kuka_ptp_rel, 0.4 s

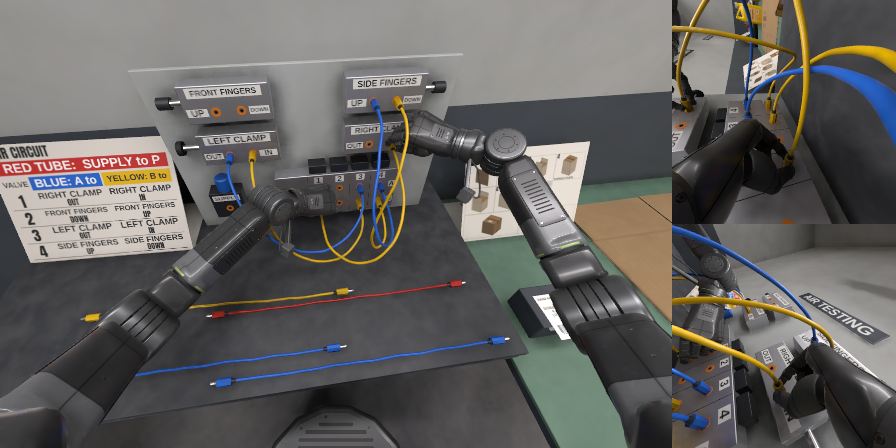R joints 49 31 -29 73 111 -49 -92, 631 -134 266, 65 50 -57, -3 77 64, 2, tips 15 35 124, 16 57 125, 7 45 63, -10 43 56, -22 42 51. L joints 43 19 -47 81 41 -45 -58, 610 42 85, 71 9 -70, -13 99 0, 1, tips 16 -36 124, 16 -58 125, 7 -45 63, -10 -43 56, -22 -42 51. Torso joints 378. Base. Head 0 48. Camera 64 -2 619, 67 0 -74, 0 -100 0

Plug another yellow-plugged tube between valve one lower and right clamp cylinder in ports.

R: PTP_REL {A1 0.06, A2 0.11, A3 -0.30, A4 -0.01, A5 0.22, A6 0.17, A7 0.00}
R: GRIP(0.0)
L: PTP_REL {A1 -0.11, A2 -0.10, A3 -0.05, A4 -0.04, A5 -0.14, A6 0.03, A7 0.10}
L: GRIP(0.0)
SET_base({forward -0.3, left 0.0, turn_left -0.02})
